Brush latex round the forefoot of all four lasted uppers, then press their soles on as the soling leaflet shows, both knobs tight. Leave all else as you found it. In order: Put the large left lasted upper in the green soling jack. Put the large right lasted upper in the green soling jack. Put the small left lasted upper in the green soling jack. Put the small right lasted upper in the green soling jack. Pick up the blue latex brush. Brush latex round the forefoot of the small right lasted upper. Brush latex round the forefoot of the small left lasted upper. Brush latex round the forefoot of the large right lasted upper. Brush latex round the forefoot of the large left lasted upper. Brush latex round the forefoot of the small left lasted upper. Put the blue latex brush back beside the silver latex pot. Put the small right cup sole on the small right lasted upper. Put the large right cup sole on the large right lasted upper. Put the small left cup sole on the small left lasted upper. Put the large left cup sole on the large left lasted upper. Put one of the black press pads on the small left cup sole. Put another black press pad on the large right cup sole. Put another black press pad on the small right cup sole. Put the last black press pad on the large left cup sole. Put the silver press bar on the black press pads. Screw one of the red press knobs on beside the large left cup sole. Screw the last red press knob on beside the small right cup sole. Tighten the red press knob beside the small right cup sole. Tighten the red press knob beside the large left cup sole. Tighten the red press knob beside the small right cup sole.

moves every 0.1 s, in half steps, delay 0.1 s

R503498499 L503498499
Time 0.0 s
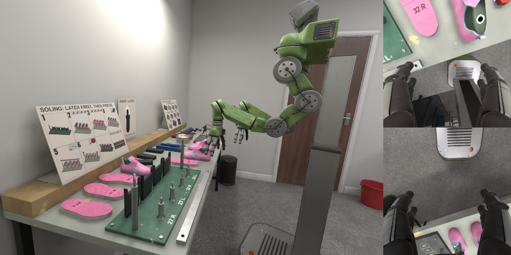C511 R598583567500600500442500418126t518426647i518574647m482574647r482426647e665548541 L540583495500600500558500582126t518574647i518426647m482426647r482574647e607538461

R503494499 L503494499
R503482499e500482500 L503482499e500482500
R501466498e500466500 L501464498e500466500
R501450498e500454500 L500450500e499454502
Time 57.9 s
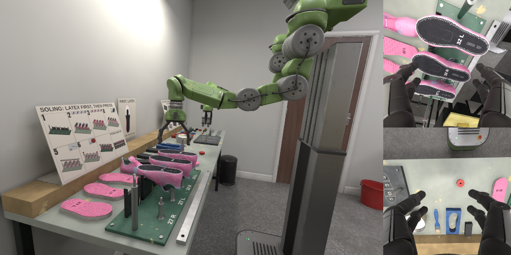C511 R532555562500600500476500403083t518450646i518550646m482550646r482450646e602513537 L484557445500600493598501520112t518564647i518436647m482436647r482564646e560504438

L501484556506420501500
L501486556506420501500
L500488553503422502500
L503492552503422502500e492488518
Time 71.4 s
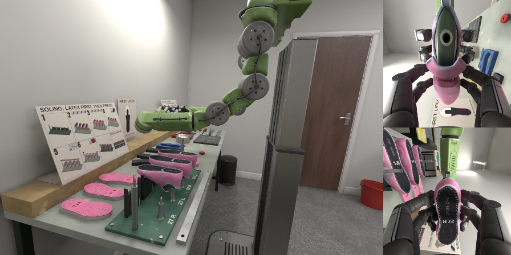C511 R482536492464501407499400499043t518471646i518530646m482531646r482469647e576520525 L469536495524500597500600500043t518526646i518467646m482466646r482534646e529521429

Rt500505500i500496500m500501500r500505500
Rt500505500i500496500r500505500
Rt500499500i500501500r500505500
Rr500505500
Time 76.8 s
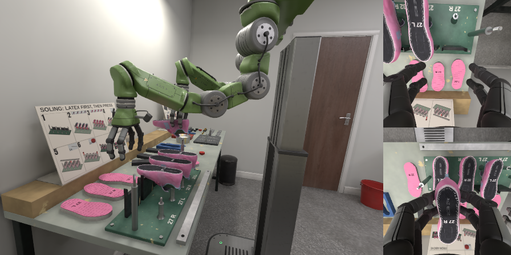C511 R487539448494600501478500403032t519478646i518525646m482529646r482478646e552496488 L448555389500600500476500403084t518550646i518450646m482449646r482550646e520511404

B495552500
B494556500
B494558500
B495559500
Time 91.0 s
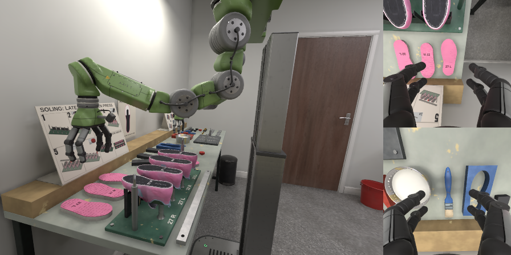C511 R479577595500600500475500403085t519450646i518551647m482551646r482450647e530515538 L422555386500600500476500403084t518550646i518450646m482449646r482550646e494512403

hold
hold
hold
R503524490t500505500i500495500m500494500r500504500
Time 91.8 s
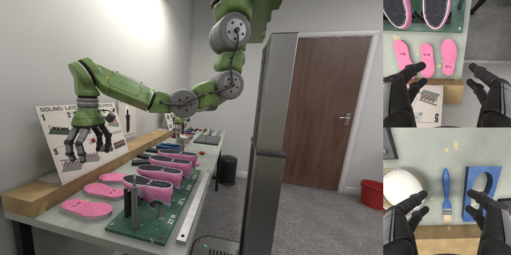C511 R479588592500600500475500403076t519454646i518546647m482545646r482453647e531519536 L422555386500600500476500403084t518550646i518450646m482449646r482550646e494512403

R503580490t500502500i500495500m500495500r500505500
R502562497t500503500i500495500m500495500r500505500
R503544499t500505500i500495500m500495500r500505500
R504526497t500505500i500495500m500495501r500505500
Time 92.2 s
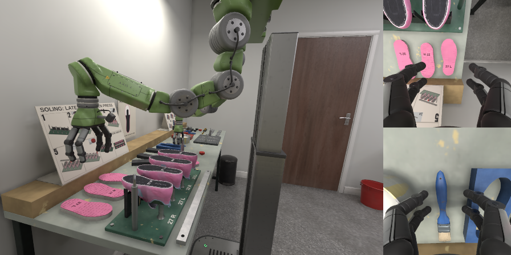C511 R479603591500600500475500403065t519457646i518538647m482536646r482459647e530521537 L422555386500600500476500403084t518550646i518450646m482449646r482550646e494512403

R504518493t500505500i500495500m500496501r500505500
Rt500505500i500495500m500496501r500505500
Rt500505500i500495500m500495500r500505500
Rt500505500i500495500m500495500r500505500
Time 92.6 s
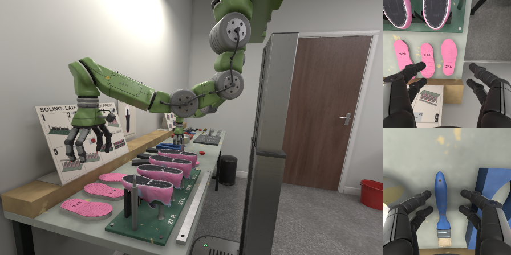C511 R479605591500600500475500403054t519463646i518533647m482531647r482463647e530521536 L422555386500600500476500403084t518550646i518450646m482449646r482550646e494512403

Rt500505500i500495500m500495500r500505500
Rt500505500i500495500m500495500r500505500
Rt500505500i500495500m500495500r500505500
Rt500505500i500495500m500495500r500505500
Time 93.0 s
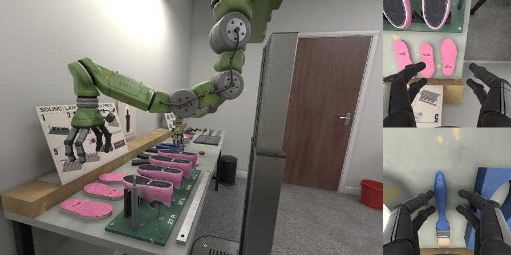C511 R479605591500600500475500403044t519470646i518529647m482526647r482468647e530521536 L422555386500600500476500403084t518550646i518450646m482449646r482550646e494512403

Rt500505500i500495500m500495500r500505500
Rt500505500i500495500m500495500r500505500
Rt500505500i500495500m500495500r500505500
Rt500505500i500495500m500495500r500505500
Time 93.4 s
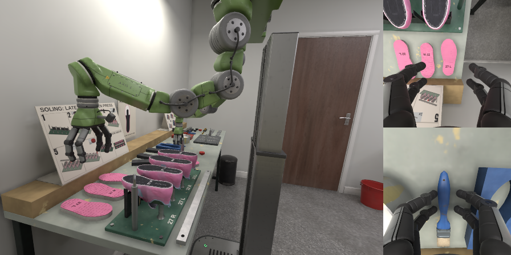C511 R479605591500600500475500403033t519476646i518524646m482520647r482472647e530521536 L422555386500600500476500403084t518550646i518450646m482449646r482550646e494512403

Rt500505500i500495500m500495500r500505500
Rt500505500i500495500m500495500r500505500
Rt500505500i500495500m500495500r500505500
Rt500505500i500495500m500495500r500505500
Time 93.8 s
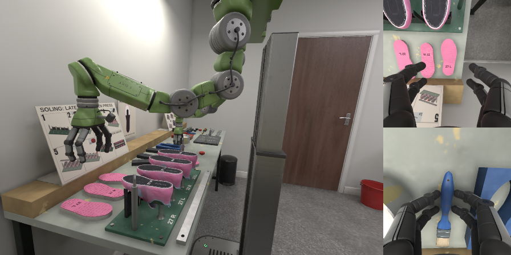C511 R479605591500600500475500403022t519482647i518520646m482515646r482477646e530521536 L422555386500600500476500403084t518550646i518450646m482449646r482550646e494512403

Rt500499500i500501500m500498500r500505500
Rt500502500i500498500r500501500
Rt500512495i500483494m500484493r500516494
Rt500523489i500468484m500469483r500530485
Rt500530484i500460476m500461474r500539477
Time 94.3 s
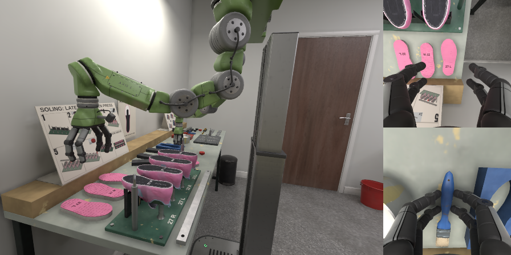C511 R479605591500600500475500403019t519483647i518518646m482513646r482481646e530521536 L422555386500600500476500403084t518550646i518450646m482449646r482550646e494512403

Rt500528485r500538479
Ri500461477m500462475
R503496499 L506498497
R503470499 L524496474
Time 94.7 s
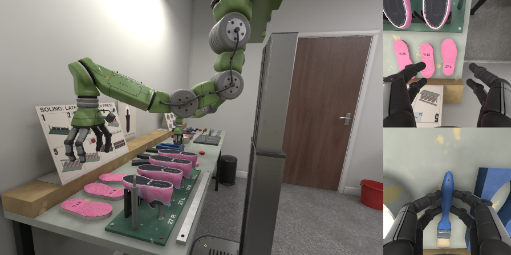C511 R480605591500600500475500403017t519484646i518517646m482512646r482482645e530521536 L422555386500600500476500403084t518550646i518450646m482449646r482550646e495512403

R505436503500498500500 L548492447
R512408520500486496500 L571488418
R522398542498472487500 L587486402
R534404574501454478500e482472529 L594486392e548488479
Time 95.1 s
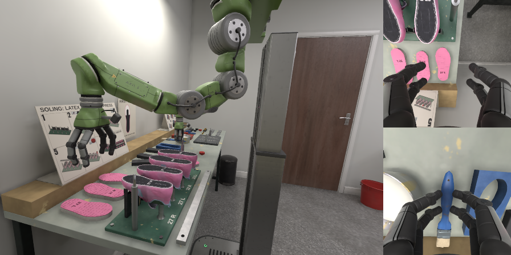C511 R482590595504600500484501401017t519484646i518517646m482512646r482482645e530518537 L434553371499600500476500403084t518550646i518450646m482449646r482550646e503513400

R542418597502440471500e463460562 L594488392e544486479
R545428608502434467500 L589488398e534484480
R545428608505432466500 L580488410e525488480
R549430605510430469500 L563492428e518486485
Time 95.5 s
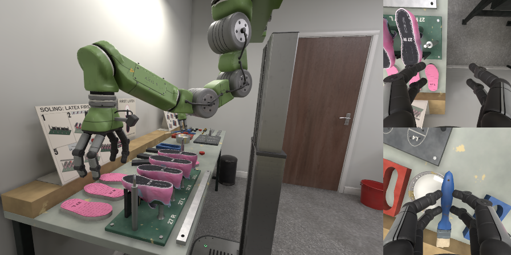C511 R491574615523597508528502404017t519484646i518517646m482512646r482482645e524510549 L452550351499600501476501403084t518550646i518450646m482449646r482550646e511510396

R553428603515432469500 L545494447e513486489
R549430596517436473500 L525496471
R545440584517442477500 L511498488
R535452565514454483500
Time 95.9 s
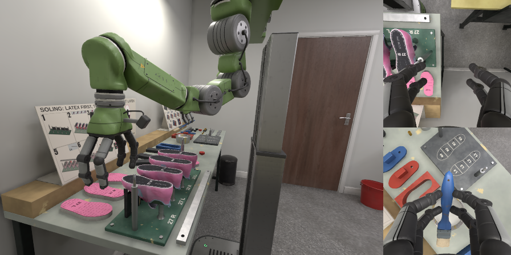C511 R500561635531590530567501426017t519484646i518517646m482512646r482482645e525510553 L458550343500600501476500403084t518550646i518450646m482449646r482550646e512508394

R527466547511468488500 L500500500
R513482526507484492500
hold
hold
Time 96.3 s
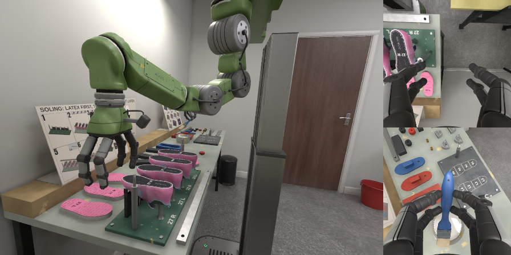C511 R504557642532587538577500437017t519484646i518517646m482512646r482482645e526510554 L458550344500600500476500403084t518550646i518450646m482449646r482550646e512508394

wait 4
L501500498
hold
hold
hold
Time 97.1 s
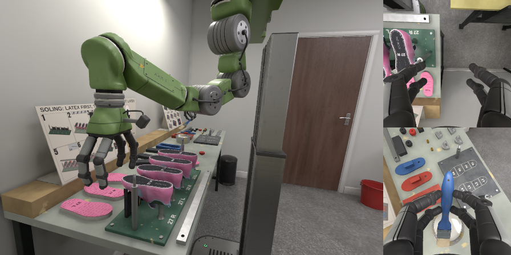C511 R504557642532587539577500437017t519484646i518517646m482512646r482482645e526510554 L458550343500600500476500403084t518550646i518450646m482449646r482550646e512508394

R502522497498496499500
R502548497497492498500
R503570495497488496500
R502578497497488496500
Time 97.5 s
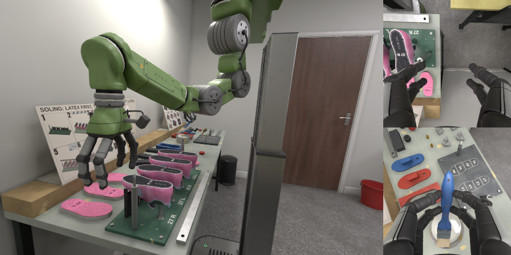C511 R504565642531587539580498440017t519484646i518517646m482512646r482482645e526512553 L458550343500600500476500403084t518550646i518450646m482449646r482550646e512508394

R502576497497490496500
R501566498r500536480
R501552498
R501538498
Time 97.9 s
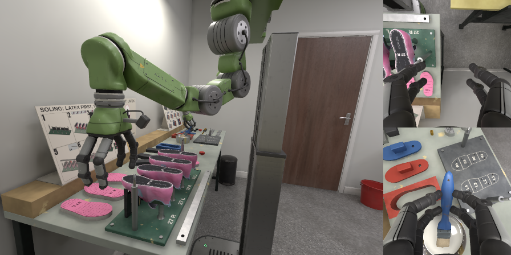C511 R504580641532587539582495444017t519484646i518517646m482512646r482482645e526514553 L458550344500600500476500403084t518550646i518450646m482449646r482550646e512508394

R502520497
R501500498
R503472499
R503448499
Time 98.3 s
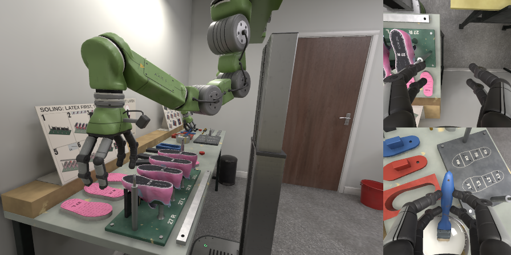C511 R503580641531587539583495444017t519484646i518517646m482512646r482482645e526514553 L458550344500600500476500403084t518550646i518450646m482449646r482550646e512508394

R503446499
R501456498
R501470498
R503478499
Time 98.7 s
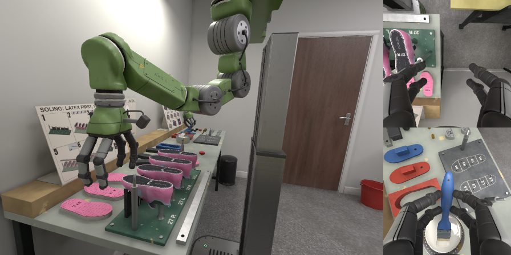C511 R504572641531587539583496444017t519484646i518517646m482512646r482482645e527514552 L458550343500600500476500403084t518550646i518450646m482449646r482550646e512508394

R503480499
R503480499
R501474498
R502466497
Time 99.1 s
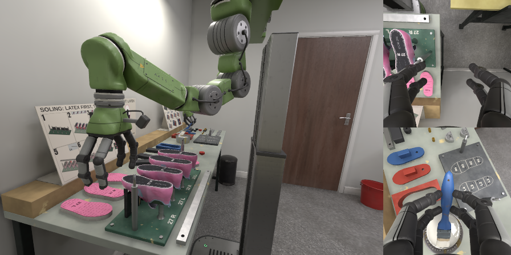C511 R504567641531587539583496444017t519484646i518517646m482512646r482482645e527513552 L458550344500600500476500403084t518550646i518450646m482449646r482550646e512508394

R499448486500498500500
R495436468498496499500
R484448427498492499500
R475472385498488499500 L502500497
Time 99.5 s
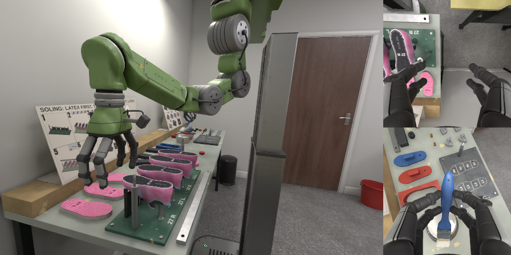C511 R502557634530587540584496447017t519484646i518517646m482512646r482482645e528514547 L458550344500600500476500403084t518550646i518450646m482449646r482550646e512508394

R471488363498486499500
R471488358498486499500
R470490360498486499500
R468492363497486498500
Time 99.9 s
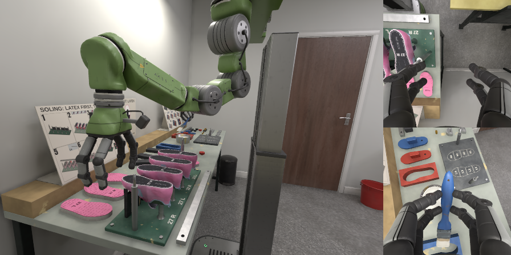C511 R495554606525586543590496456017t519484646i518517646m482512646r482482645e534520529 L458550343500600500476500403084t518550646i518450646m482449646r482550646e512508394

R460494366496486500500
R448494368496484500500
R439494372497486498500
R434492376498486499500
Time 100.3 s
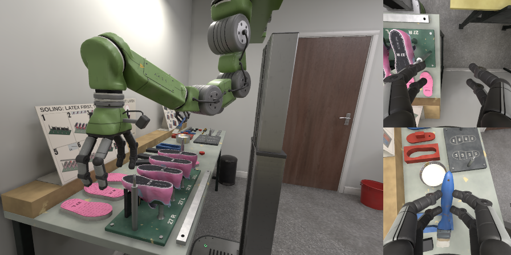C511 R485552579521587545594495466017t519484646i518517646m482512646r482482645e538520518 L458550343500600500476500403084t518550646i518450646m482449646r482550646e512508394

R438492374497486501500
R447494370496486500500
R466494364496486500500
R486492364497486498500
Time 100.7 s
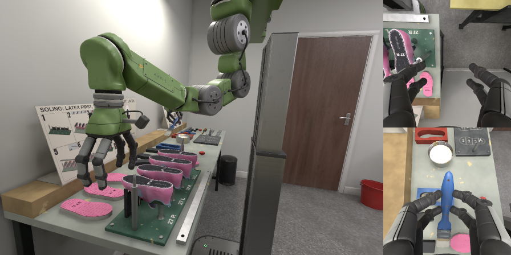C511 R474551553516587547597495476017t519484646i518517646m482512646r482482645e537516511 L458550343500600500476500403084t518550646i518450646m482449646r482550646e512508394

R514492364497488498500
R527492366497488501500
R508494367497486501500
R477494368497486498500
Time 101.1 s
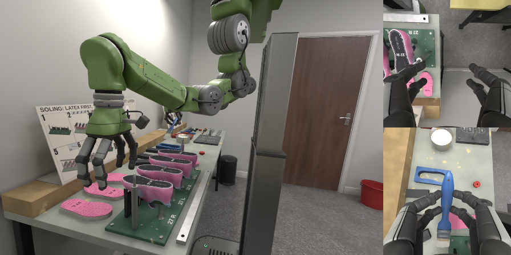C511 R476549525511587548599495486017t519484646i518517646m482512646r482482645e543510506 L458550343500600500476500403084t518550646i518450646m482449646r482550646e512508394

R452494368497488498500
R444494370497488498500
R453492366496488500500
R468490361496486500500
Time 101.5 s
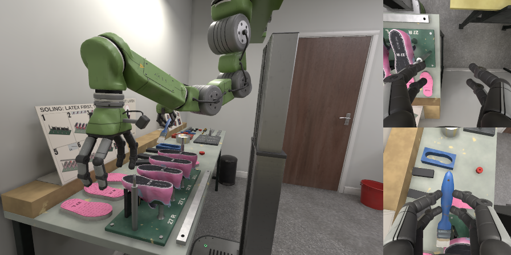C511 R465548499509587548600493495017t519484646i518517646m482512646r482482645e531502498 L458550343500600500476500403084t518550646i518450646m482449646r482550646e512508394

R489488359497484501500
R504488358497482501500e471452438 Le500502500
R499490358496482500500
R486490361496484500500
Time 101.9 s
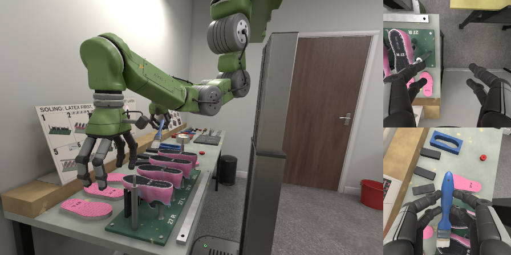C511 R463545470503587548600493507017t519484646i518517646m482512646r482482645e524492485 L458550343500600500476500403084t518550646i518450646m482449646r482550646e512508394

R476492370496486500500
R477490382497486501500e457480421
R483492408497488501500e469490437 Le497502498
R489494437
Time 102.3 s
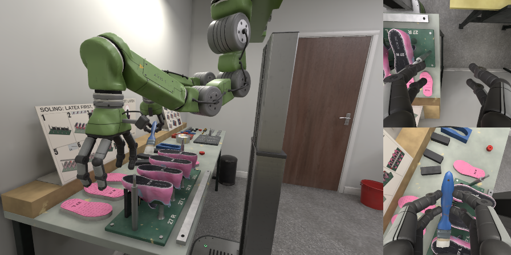C511 R458544446500587549598492516017t519484646i518517646m482512646r482482645e515488469 L458550343500600500476500403084t518550646i518450646m482449646r482550646e512509394

R497494469496496503500
R503496490t499528485i501461477m501462475r501536481
hold
hold
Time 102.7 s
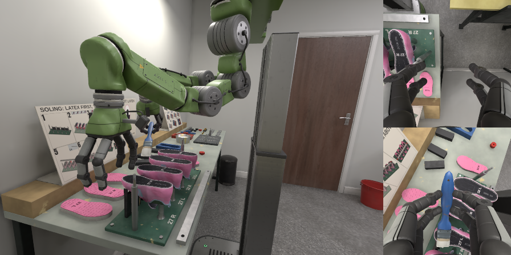C511 R458544442498588548598493518017t518484646i518517646m482512646r482482645e514487467 L458550343500600500476500403084t518550646i518450646m482449646r482550646e512508394

hold
hold
R500500500
R502500501
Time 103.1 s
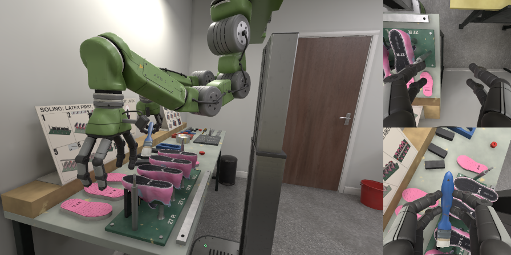C511 R457544442498588547598493518017t518484646i518517646m482512646r482482645e514488466 L458550343500600500476500403084t518550646i518450646m482449646r482550646e512508394

hold
hold
B499503500
B497512500
